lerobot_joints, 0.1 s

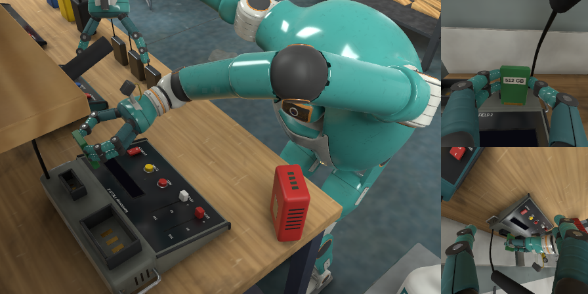R joints 111 102 -54 108 122 -80 -103, 487 -280 207, 31 42 -85, -80 60 1, 126, tips 0 -75 146, 12 74 147, -12 74 147. L joints 147 24 -111 94 -143 78 30, 647 -105 164, 98 -4 -18, -4 -100 -2, 41, tips 0 30 145, 12 -29 146, -12 -29 146. Torso joints 376. Camera 824 528 746, -45 -55 -70, -78 63 0
{"right_j1.pos": 111.3, "right_j2.pos": 102.3, "right_j3.pos": -53.9, "right_j4.pos": 107.6, "right_j5.pos": 121.8, "right_j6.pos": -80.2, "right_j7.pos": -103.1, "right_grip.pos": 100, "right_thumb_x.pos": 0.0, "right_thumb_y.pos": -74.9, "right_thumb_z.pos": 145.6, "right_index_x.pos": 11.5, "right_index_y.pos": 73.6, "right_index_z.pos": 146.7, "right_middle_x.pos": -11.5, "right_middle_y.pos": 73.6, "right_middle_z.pos": 146.7, "left_j1.pos": 146.8, "left_j2.pos": 23.6, "left_j3.pos": -110.7, "left_j4.pos": 94.4, "left_j5.pos": -143.3, "left_j6.pos": 78.4, "left_j7.pos": 29.9, "left_grip.pos": 33, "left_thumb_x.pos": 0.0, "left_thumb_y.pos": 29.8, "left_thumb_z.pos": 144.9, "left_index_x.pos": 11.5, "left_index_y.pos": -28.8, "left_index_z.pos": 146.1, "left_middle_x.pos": -11.5, "left_middle_y.pos": -28.7, "left_middle_z.pos": 146.1, "t1.pos": 375.6}

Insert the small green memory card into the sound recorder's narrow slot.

{"right_j1.pos": 111.4, "right_j2.pos": 102.3, "right_j3.pos": -53.8, "right_j4.pos": 107.6, "right_j5.pos": 121.9, "right_j6.pos": -80.3, "right_j7.pos": -103.1, "right_grip.pos": 100, "right_thumb_x.pos": 0.0, "right_thumb_y.pos": -74.9, "right_thumb_z.pos": 145.6, "right_index_x.pos": 11.5, "right_index_y.pos": 73.6, "right_index_z.pos": 146.8, "right_middle_x.pos": -11.5, "right_middle_y.pos": 73.6, "right_middle_z.pos": 146.8, "left_j1.pos": 143.8, "left_j2.pos": 20.3, "left_j3.pos": -114.4, "left_j4.pos": 87.5, "left_j5.pos": -151.3, "left_j6.pos": 79.3, "left_j7.pos": 33.7, "left_grip.pos": 21, "left_thumb_x.pos": 0.0, "left_thumb_y.pos": -2.6, "left_thumb_z.pos": 131.8, "left_index_x.pos": 11.5, "left_index_y.pos": -2.9, "left_index_z.pos": 138.1, "left_middle_x.pos": -11.5, "left_middle_y.pos": -2.8, "left_middle_z.pos": 138.1, "t1.pos": 375.1}
